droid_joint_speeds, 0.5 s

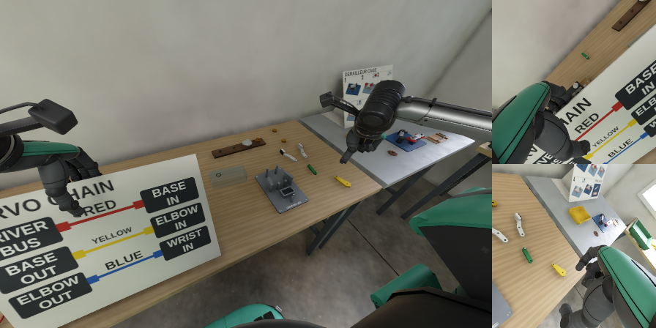R joints 78 103 -75 132 56 -90 93, 355 -464 207, -1 0 -100, 45 -89 -1, 39, tips 15 9 115, 15 84 116, 6 43 75, -10 40 66, -22 39 60. L joints 83 63 -64 131 72 -91 59, 403 164 261, -15 1 -99, -98 10 15, 58, tips 15 -10 124, 20 -84 126, 4 -82 126, -12 -84 121, -28 -85 109. Torso joints 296. Base. Camera 110 -32 536, 66 -29 -69, -38 -93 3

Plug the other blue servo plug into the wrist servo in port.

[0.00, 0.00, 0.00, 0.00, 0.00, 0.00, 0.00, 0.59, 0.000, 0.000, 0.000, 0.000, 0.000, 0.000, 0.000, 0.000, 0.000, 0.000, 0.000, 0.000, 0.000, 0.000, 0.000, 0.08, -0.05, 0.06, -0.06, 0.09, -0.09, -0.03, 0.38, 0.000, 0.000, 0.000, 0.000, 0.000, 0.000, 0.000, 0.000, 0.000, 0.000, 0.000, 0.000, 0.000, 0.000, 0.000, 0.000, 0.000, 0.000, 0.000]
